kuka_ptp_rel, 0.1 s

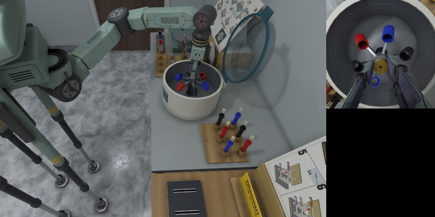R joints -38 104 78 86 76 104 164, 763 -57 179, -3 0 -100, 57 82 -2, 27. Torso joints 607. Base. Camera 373 -624 732, 25 59 -77, 92 -38 1

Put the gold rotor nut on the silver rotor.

PTP_REL {A1 0.15, A2 -0.05, A3 0.02, A4 -0.27, A5 0.14, A6 0.06, A7 0.89}
GRIP(17.9)
